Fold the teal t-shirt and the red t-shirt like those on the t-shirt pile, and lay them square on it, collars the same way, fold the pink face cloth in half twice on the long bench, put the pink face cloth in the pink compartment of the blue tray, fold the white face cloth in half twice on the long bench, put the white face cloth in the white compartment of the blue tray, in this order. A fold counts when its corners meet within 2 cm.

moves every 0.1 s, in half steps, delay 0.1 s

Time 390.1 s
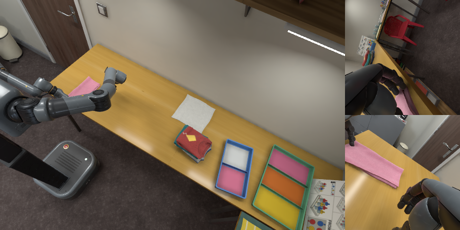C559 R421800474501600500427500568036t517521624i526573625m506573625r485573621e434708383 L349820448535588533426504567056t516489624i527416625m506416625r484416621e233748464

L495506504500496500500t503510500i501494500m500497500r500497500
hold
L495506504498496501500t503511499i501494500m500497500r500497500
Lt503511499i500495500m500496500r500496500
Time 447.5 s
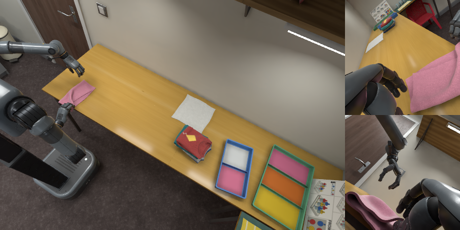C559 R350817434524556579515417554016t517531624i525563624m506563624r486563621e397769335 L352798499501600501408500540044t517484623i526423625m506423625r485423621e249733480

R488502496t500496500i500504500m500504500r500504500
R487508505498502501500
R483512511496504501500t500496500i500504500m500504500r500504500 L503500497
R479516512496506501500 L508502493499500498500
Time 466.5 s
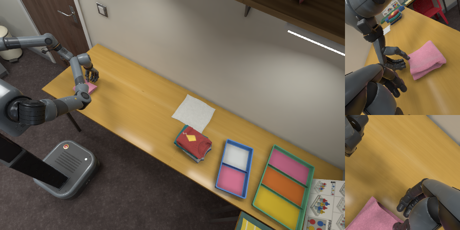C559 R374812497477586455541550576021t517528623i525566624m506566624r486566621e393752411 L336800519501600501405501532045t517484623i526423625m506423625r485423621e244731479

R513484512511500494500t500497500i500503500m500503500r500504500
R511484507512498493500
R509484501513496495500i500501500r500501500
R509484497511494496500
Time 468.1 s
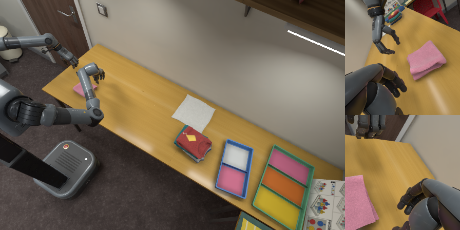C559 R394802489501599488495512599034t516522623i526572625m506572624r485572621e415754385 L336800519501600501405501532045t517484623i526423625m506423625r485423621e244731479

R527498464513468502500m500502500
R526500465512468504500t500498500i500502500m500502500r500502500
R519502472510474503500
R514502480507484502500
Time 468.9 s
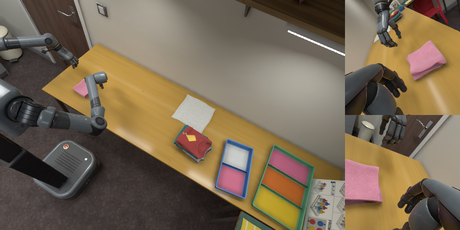C559 R401802480500600501466499594039t516519623i526575625m506575624r485575621e423750369 L336800519501600501405501532045t517484623i526423625m506423625r485423621e244731479

R495496493500502500500m500501500 L504502494501502502500t500501500i500499500m500499500r500499500
R489494483503504501500t500498500i500501500r500501500 L510504486501506504500t500503500i500497500m500497500r500497500
R483492466507506502500m500501500 L518506474501510504500
R474490452510510503500i500502500m500502500r500502500 L526508467501512504500
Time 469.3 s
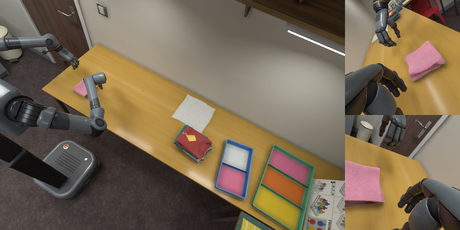C559 R399801478500600502468498595041t516518623i526575625m506576625r485576621e423750367 L338801517500600501406499535048t517486623i526421625m506421625r485421621e245731479

R469490439511512502500 L534510458502516506500t500504500i500496500m500496500r500496500
R464492432512514504500t501498500i500502500m500502500r500502500 L536514453503518508500t500502500i500498500m500498500r500498500
R461492429515516505500 L536516453502516506500t500505500i500495500m500495500r500495500
R459494428517516505500t500498500i500502500m500502500r500502500 L538516458504514505500t500502500i500498500m500498500r500498500
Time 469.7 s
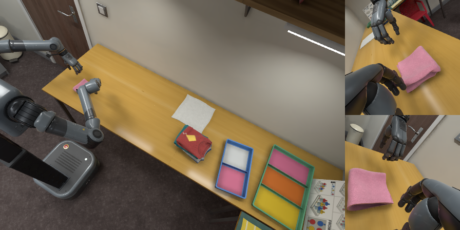C559 R393799465498599511478489597044t517517623i526577625m506578625r485577621e421753352 L345803508495600503411495546054t517489623i527418625m506418625r484418621e250733480

R459496430518514502500t500498500 L534516464503512503500t500504500i500496500m500496500r500496500
R458498432518514502500i500502500r500502500 L528516473501508502500
R458500437520516501500 L521520482
R456506437522516503500t500498500m500501500 L519524487
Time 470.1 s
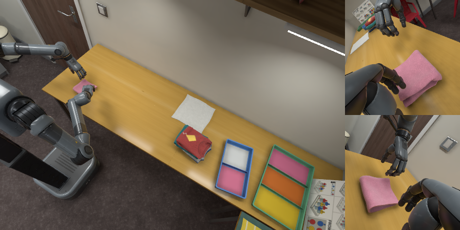C559 R384798450498597525489475596048t517515623i526579625m506579625r485579621e411757331 L351807501493600504415492552062t517492623i527414625m506414625r484414621e256735480

R449514436524516502500i500501500r500501500 L516524490t500501500
R442522434528516500500i500501500m500502500r500501500 L514524491
R439526437530516500500i500501500m500501500r500501500 L511520494
R436526442532516499500t500499500i500501500m500501500r500501500 L508518497
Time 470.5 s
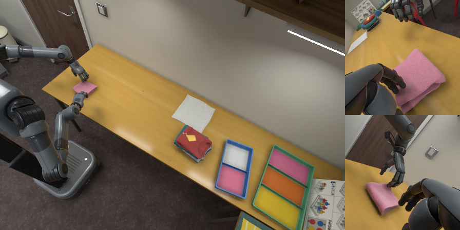C559 R373800437501590543501457590051t517513623i527580625m506581625r484581621e383760309 L355812499493600504415492552063t517493623i527414625m506413625r484413621e260738480

R435528449531516497500i500501500r500501500 L503516501e507498502
R440528458528516496500 L499514503e504498501
R464520477516510498500e386460510 L499508503
R489510493506504500500e477488500
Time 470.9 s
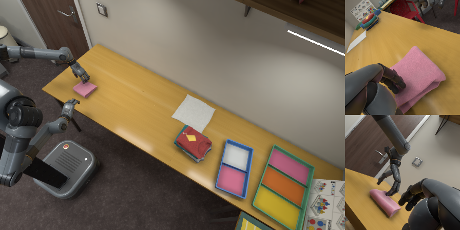C559 R361805428508579560509439579052t517512623i527581625m506581625r484581621e337751302 L355815499494600504415492552064t517493623i527414625m506413625r484413621e262739480

R502504499e512502493
Re512500493
hold
hold
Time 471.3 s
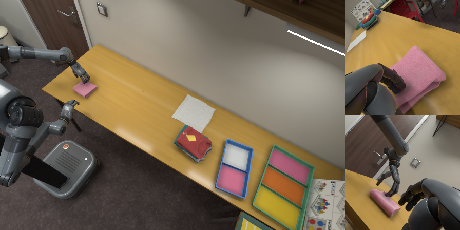C559 R361806428509578562510438578052t517512623i527581625m506581625r484581621e335749301 L356816499493600505415492552064t517493623i527414625m506413625r484413621e262739479

hold
Re507498495
Rt500499500i500501500m500501500r500501500
R484506497508504499500e502496495 L502504499
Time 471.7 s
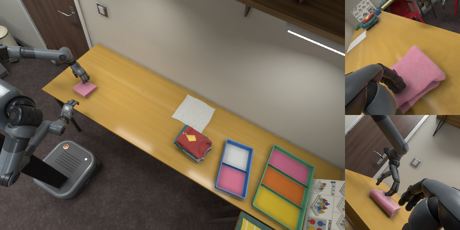C559 R361806428509578562510438578052t517512623i527581625m506581625r484581621e336749301 L355816500494600504415492552064t517493623i527413625m506413625r484413621e262739479

R466516493518510498500e499496496 L502510499
R461522497524514495500 L500510500
R466522506524514495500 L498506501
R479516508516510496500e507518512
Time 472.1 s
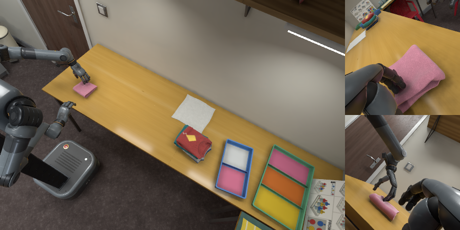C559 R355809427515569571514428568054t517512623i527582625m506582625r484582621e336749300 L356817499494600504415492552064t517493623i527413625m506413625r484413621e263740479

Re522512501
Re531508493
R501498502500500500500e534508494
R489506506508504497500e527516505
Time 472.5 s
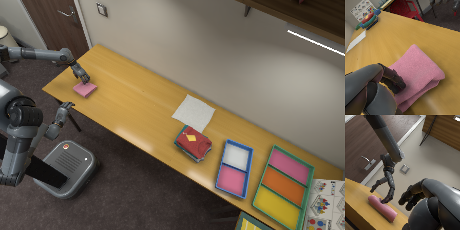C559 R353810428519565573515424564054t517512623i527582625m506582625r484582621e340752301 L356817499494600504415492552064t517493623i527413625m506413625r484413621e262740479

R475518513518510496500e517532524
R466524517521514494500e513544536 Li500499500
R466524517523516492500e518546542 L499502496
R469520515521514492500t500499500i500501500m500501500r500501500e521544546 L495502493
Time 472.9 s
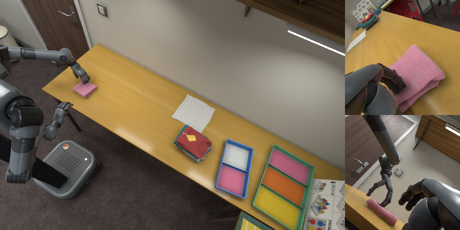C559 R348813431527555579517416552054t517512623i527582625m506582625r484582621e344758305 L356817499494600504415492552064t517493623i527413625m506413625r484413621e262740479

R471518513517512494500e520540544 L491502488
R476516511513508495500e518534538 L487502483
R484512508509506497500e513524529 L485500478501498502500
R493510509e508516521 L484500474
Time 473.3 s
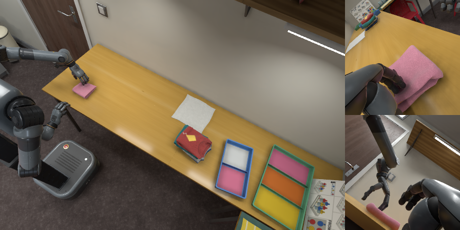C559 R343817434536543583517410540055t517511623i527583625m506583625r484583621e348767314 L354817497494600505415492552064t517493623i527413625m506413625r484413621e260740479

R503508514 L485502469500498500500
R512506521 L483502466
R517506528e512514521 L482502464500498500500
R517506530e516514522 L480502463m500499500
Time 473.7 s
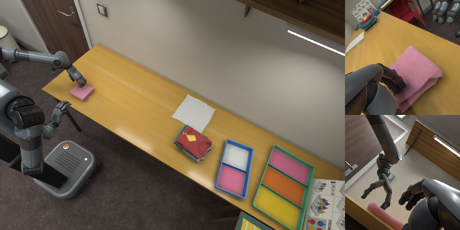C559 R344818437537543583517409539056t517511623i527583625m506583625r484583621e350769318 L350817490494600505414492550064t517493623i527413625m506413625r484413621e254740478

R513504525 L479502461500498500500i500501500
R510502516500500500500 L479500459
L476500458499498503500
L477500460499496503500
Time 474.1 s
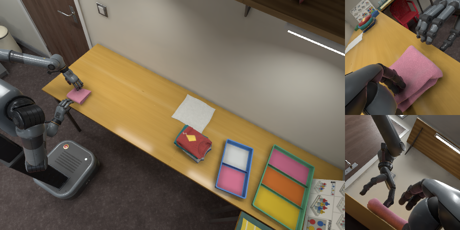C559 R347819442537542583517409539056t517511623i527583625m506583625r484583621e352772322 L346817482494600505413492549064t517493623i527413625m506413625r484413621e247739476

L479502461
L480502463500498500500
L479502465500498500500
L479502467500498500500
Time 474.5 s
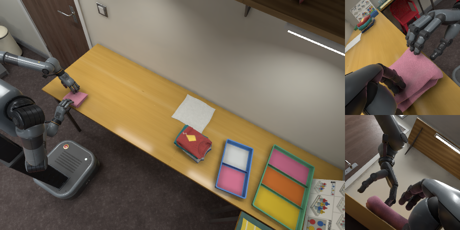C559 R346819442537542583517409539056t517511623i527583625m506583625r484583621e352772322 L341817474493600504412492547064t517494623i527413625m506413625r484413621e241739474

L480502469
L483502470500498500500
L484502474
L485500478
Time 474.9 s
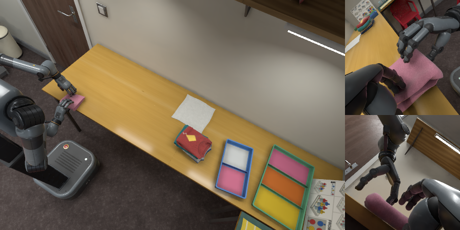C559 R346819442537542583517409539056t517511623i527583625m506583625r484583621e352772322 L337817467494600505411492545064t517494623i527413625m506413625r484413621e236739471

L489500481
L493502486
L494502489
L496502495501498502500
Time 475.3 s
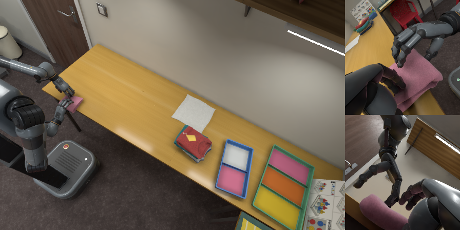C559 R346819442537542583517409539056t517511623i527583625m506583625r484583621e352772322 L335817463494600504411492545064t517494623i527413625m506413625r484413621e233739470

L499502498i500499500m500501500
Lm500501500
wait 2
R498498501502500499500t500501500i500499500m500499500r500499500
R498496501504500499500t500503500i500497500m500497500r500497500
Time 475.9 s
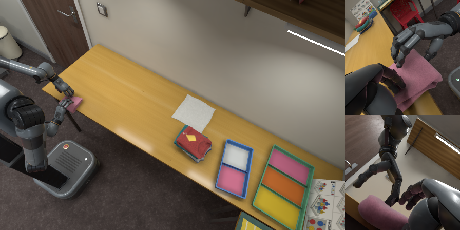C559 R346819442537542583517409539056t517511623i527583625m506583625r484583621e352772322 L335817463493600505411492544064t517493623i527413625m506413624r484413621e233739470

R496494499504500499500t500506500m500498500r501494500
R496492499505500496500t500502500m500498500r500498500
R497492499505500496500t500505500i500497500m500498500r500495500
R500494500504500499500t501514498i499492499m500495499r500496500
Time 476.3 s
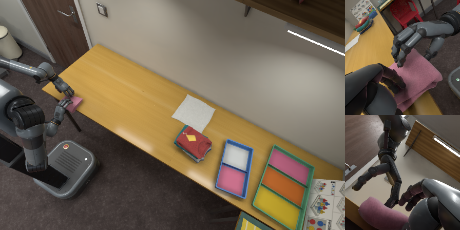C559 R346818442537539584515408536049t517514623i527580625m506581625r485579621e352772323 L335817463493600505411492544064t517493623i527413625m506413624r484413621e233739470

R497498499t500504500i500496500m500496500
R497502497t500505500i500496500m500497500r500496500
R499506496t501515497i499490499m500494499r500495500
R501506496t500502500i500496500m500496500
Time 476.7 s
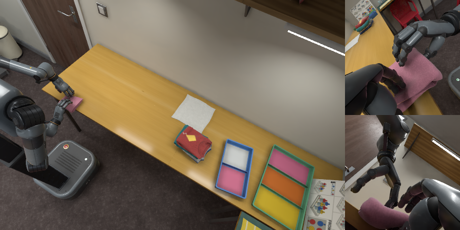C559 R345817442537538585515407535037t517521623i526575624m506576624r485574621e352772323 L335817463493600505411492544064t517493623i527413625m506413624r484413621e233739470

R499506498t500500501i500496500m500492500r500495500
R499508498t499500502i500495501r501493500
R499508496t500507501i499491501m500490501
R499508496t500506499i500497499m500499500r500495500
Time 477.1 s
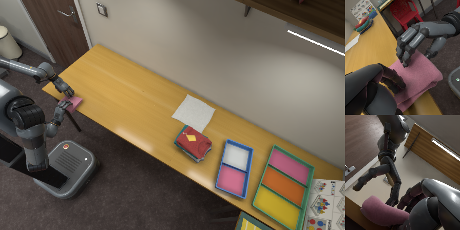C559 R345819441538538585515407535025t517526623i525567625m506568624r486568621e352773323 L335817463493600505411492544064t517493623i527413625m506413624r484413621e233739470

R497506497t502519494i499489496m500493498r501494500
R497504499t504532486i499482493m500489496r501493500
R497504499t504533484i498480493m500487496
L500500500
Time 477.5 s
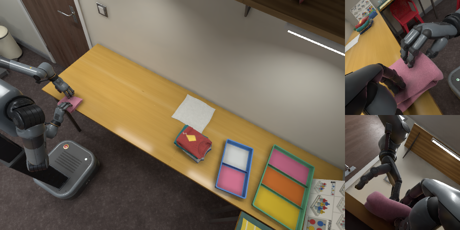C559 R345820440537538585515407535007t517538622i525560623m506562624r486560621e352773324 L335817463493600505411492544064t517494623i527413625m506413624r484413621e233739470

Ri498481492r500498500 L498492501
Rt505531484m500490496r500497500 L496482501
Ri498480492m500489496 L495472504
Rt505532484 L492466507t500499500r500501500
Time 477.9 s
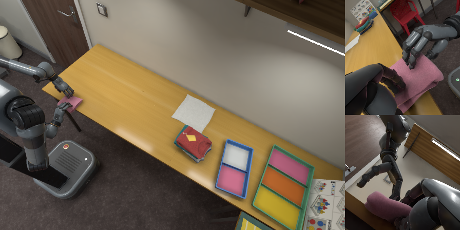C559 R344820440537538585515407535006t517538622i525559624m506561624r487557622e352773324 L334816463493600505411492545064t517494623i527413625m506413624r484413621e232738470

Rr500498499 L490462514499498498500i500502500m500501500
Ri498479491m500488495r500497499 L490462525497494497500t500497500i500503500m500503500r500503500
Rt505533483 L490460538496490495500t500495500m500501500r500505500
L489462547498486494500t500486500i500507500m500504500e482460502
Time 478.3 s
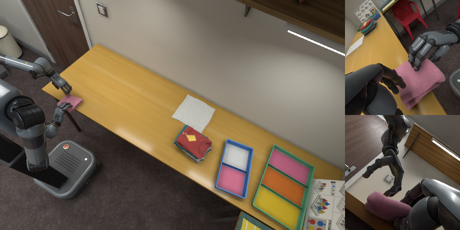C559 R344820440537538585515407535005t517538622i525559624m506561624r487556622e352773324 L332808466494600504410493543062t517492623i527414625m506414624r484414621e229733470

L491466550497484492500t500497500i500504500
L494470547497484492500t500491500i500506500m500504500r500502500
Ri498478491 L494478536498488494500t500503500i500501500
L496486525499492496500
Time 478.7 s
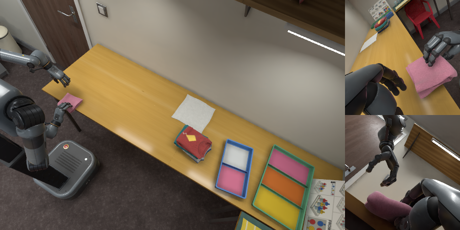C559 R345820440537538585515407535005t517538622i525559624m506561624r487556622e352773324 L331800476499600501406499533049t517484624i527420625m506418625r484419621e225725470

Rm500487495 L498494513499494498500m500501500
Rr500497499
Rt505534482i498478490 L500500500500500500500
hold
